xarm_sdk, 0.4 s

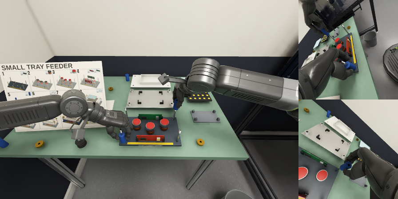R 531 -116 127, 0 4 -100, 100 0 0, 14, tips 15 29 124, 24 60 126, 6 57 125, -10 43 56, -22 42 50. L 413 116 48, -3 -4 -100, -26 97 -4, 19, tips 15 -30 124, 24 -65 126, 6 -62 125, -10 -43 56, -22 -42 51. Base. Head 1 35. Camera 140 1 491, 75 1 -66, 1 -100 0
right.set_servo_cartesian([530.7, -115.7, 126.6, -179.9, -2.0, 90.0])
right.set_gripper_position(126)
right.move_thumb(14.7, 29.2, 124.4)
right.move_index(24.3, 59.7, 125.5)
right.move_middle(5.8, 57.0, 125.3)
right.move_ring(-10.0, 43.2, 55.6)
right.move_little(-22.0, 42.0, 50.5)
left.set_servo_cartesian([413.1, 116.2, 48.1, -177.9, -2.2, -165.3])
left.set_gripper_position(164)
left.move_thumb(15.1, -30.0, 124.2)
left.move_index(23.8, -64.8, 125.8)
left.move_middle(6.4, -62.3, 125.3)
left.move_ring(-9.9, -42.7, 55.8)
left.move_little(-22.0, -42.0, 50.7)
base.move(0.0, 0.0, 0.0)
head.move(0.7, 34.9)

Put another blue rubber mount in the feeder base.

right.set_servo_cartesian([530.6, -115.2, 123.9, -179.9, -2.0, 90.0])
right.set_gripper_position(5)
right.move_thumb(15.7, 40.7, 121.7)
right.move_index(22.9, 53.2, 123.5)
right.move_middle(5.6, 52.1, 123.2)
right.move_ring(-10.3, 42.6, 55.7)
right.move_little(-21.3, 41.1, 50.9)
left.set_servo_cartesian([440.2, 123.5, 103.9, -178.0, -1.2, -159.5])
left.set_gripper_position(287)
left.move_thumb(15.0, -22.3, 124.2)
left.move_index(23.8, -72.6, 125.8)
left.move_middle(6.4, -72.1, 125.1)
left.move_ring(-9.9, -39.7, 58.9)
left.move_little(-22.0, -41.0, 51.7)
